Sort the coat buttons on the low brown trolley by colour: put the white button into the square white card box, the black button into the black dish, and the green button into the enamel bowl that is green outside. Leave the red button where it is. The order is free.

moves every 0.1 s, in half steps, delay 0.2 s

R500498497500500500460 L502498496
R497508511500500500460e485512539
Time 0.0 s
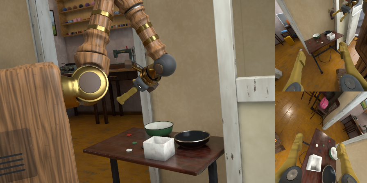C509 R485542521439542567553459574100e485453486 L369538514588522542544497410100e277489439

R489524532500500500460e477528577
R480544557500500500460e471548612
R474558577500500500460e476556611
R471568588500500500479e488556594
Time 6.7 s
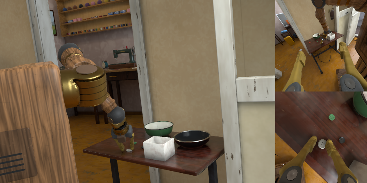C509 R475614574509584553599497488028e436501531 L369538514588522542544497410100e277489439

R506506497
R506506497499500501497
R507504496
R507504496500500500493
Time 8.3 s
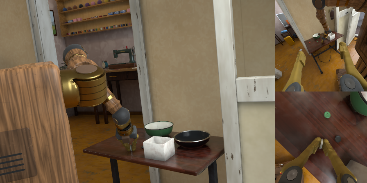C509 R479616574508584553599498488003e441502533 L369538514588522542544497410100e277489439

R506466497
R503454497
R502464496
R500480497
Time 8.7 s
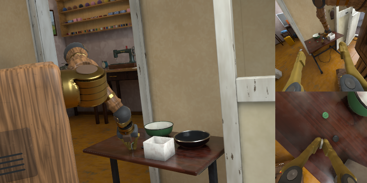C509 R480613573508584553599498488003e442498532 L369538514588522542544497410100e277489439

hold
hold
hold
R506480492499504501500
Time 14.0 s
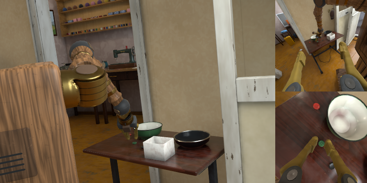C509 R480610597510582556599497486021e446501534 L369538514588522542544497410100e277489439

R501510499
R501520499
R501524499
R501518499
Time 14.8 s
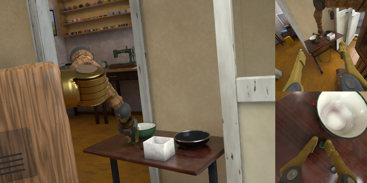C509 R481614598510582557599498486021e446505535 L369538514588522542544497410100e277489439

R502506496
R503506494
R506506495
hold
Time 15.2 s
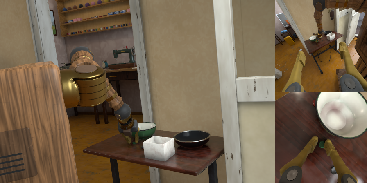C509 R481615598510582557599497486021e446505535 L369538514588522542544497410100e277489439

R504504496
R504500496500498500496
R507500496
R510502496500500500492
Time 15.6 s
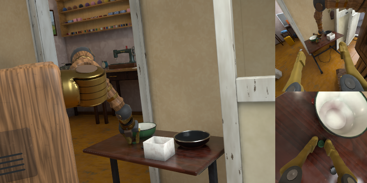C509 R482615598510582557599498486021e447506535 L369538514588522542544497410100e277489439

R507504496
R509508495500500500496
R509508495
R510508493
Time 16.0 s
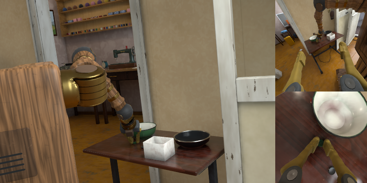C509 R483615598510582557599498486012e448506536 L369538514588522542544497410100e277489439

R510508493
R512508492497500500494
R512508492497500500494
R512506492499500499494
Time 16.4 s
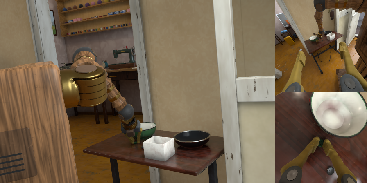C509 R484615598510581557599498486011e449506536 L369538514588522542544497410100e277489439

R509502495500500500494
R509492495
R506474495
R502458496
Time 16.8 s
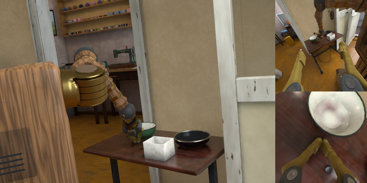C509 R486615597510582557599497486000e450505536 L369538514588522542544497410100e277489439

R499462496
R499480496
hold
hold
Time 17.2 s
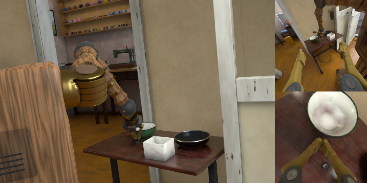C509 R486609597510582557599497486000e451500534 L369538514588522542544497410100e277489439

R494494500504502499521 L502498496
R490492504510504499500
R489500505511504497500
R491510503510504499500
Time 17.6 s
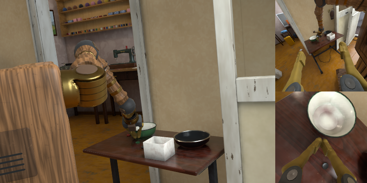C509 R485608598511580559599497485020e449500534 L369538514588522542544497410100e277489439

R494512500
hold
R500500497
hold
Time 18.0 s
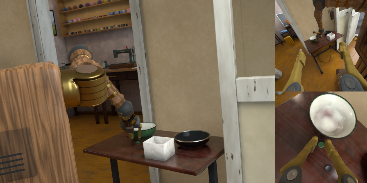C509 R484610598513578562599498483021e444504534 L369538514588522542544497410100e277489439

hold
R500512497490500501500
R501522499483500502500
R501524499483500502500
R503518497
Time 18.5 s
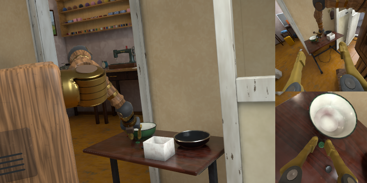C509 R484611598512579559599497483021e447504535 L369538514588522542544497410100e277489439

R500514494
R499512496
hold
hold
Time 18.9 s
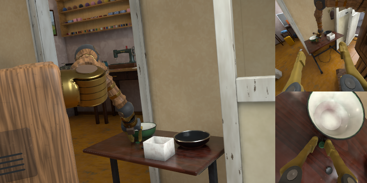C509 R485615599512583555599497483021e451504536 L369538514588522542544497410100e277489439

R499506496 L501500499
hold
hold
R500506494
R503506494
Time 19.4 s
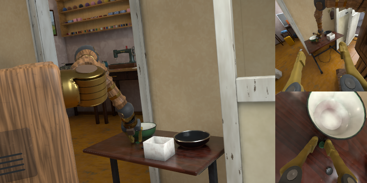C509 R485615599512583555599497483021e451505536 L369538514588522542544497410100e277489439

hold
R506506495
R506506495
R506506495501500501496
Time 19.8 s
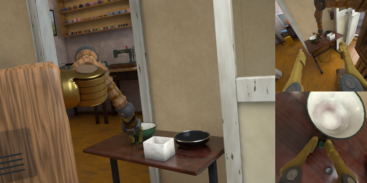C509 R485615599512583555599497483021e451505536 L369538514588522542544497410100e277489439

R507502496
R509502495500500500492
R509504495
R507508493500500500496
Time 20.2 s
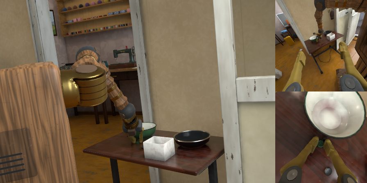C509 R487615598512583555599497483013e452505536 L369538514588522542544497410100e277489439

R509510495
R510510493
R513510493497500500500
R512510492497500500494
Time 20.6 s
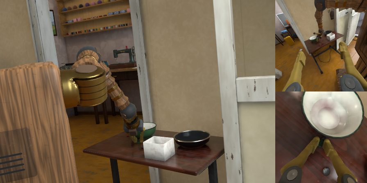C509 R488615599511582556599498483012e453506536 L369538513588522542544497410100e277489439

R512510492497500500494
R512508492499500499494
R512502492
R509494492
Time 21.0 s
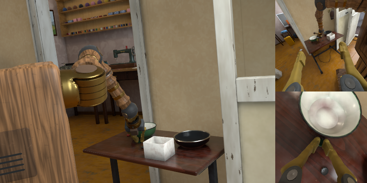C509 R489615598511582556599498483000e454505536 L369538513588522542544497410100e277489439

R506476489
R502460487
R497462489500500500495
hold
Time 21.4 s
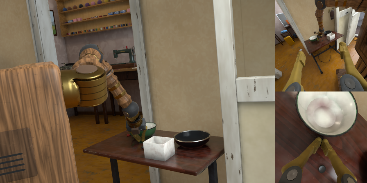C509 R490611597512583555599497483000e455502535 L369538514588522542544497410100e277489439

hold
hold
R497500500500500500521
R494504503500498500500
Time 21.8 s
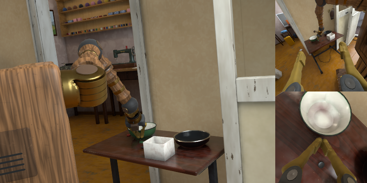C509 R490609597512583555599497483000e455499535 L369538514588522542544497410100e277489439

R490510504
R491512503499496501500
R493508501
hold
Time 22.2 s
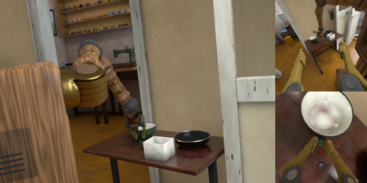C509 R489611598511583555599497484021e455500535 L369538514588522542544497410100e277489439

hold
hold
R499500496
hold
R497500494
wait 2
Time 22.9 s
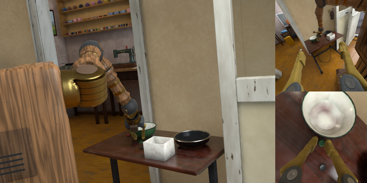C509 R489611598511583555599497485021e456501535 L369538514588522542544497410100e277489439

R499500496
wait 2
R500508500
R501514504
R500518503
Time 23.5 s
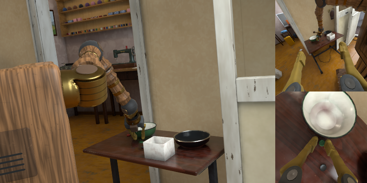C509 R489611598511583555599497485021e455501535 L369538514588522542544497410100e277489439

R500516500
R499514496 L502498496
R499512496
R499510496
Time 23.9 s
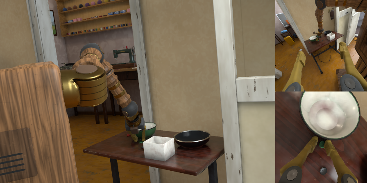C509 R489614599511583555599497485021e456504536 L370538514588522542544497410100e277489439

hold
L501500499
hold
hold
hold
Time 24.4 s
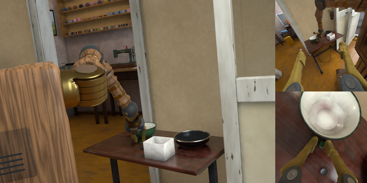C509 R489615599511583555599497485021e455504536 L370538513588522542544497410100e277489439

R500508494
R503508494
R504508493
R506508495
hold
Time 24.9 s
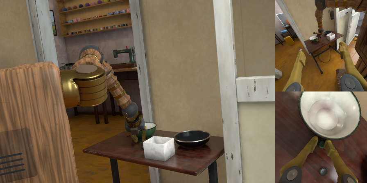C509 R489615599511583555599497485021e456504536 L369538513588522542544497410100e277489439

R502506496501500501500
hold
hold
hold
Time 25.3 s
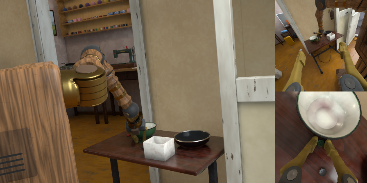C509 R490615599511583555599498485021e456505536 L370538513588522542544497410100e277489439

R497494497
R494488497
R487486498
R483492500
R483502500
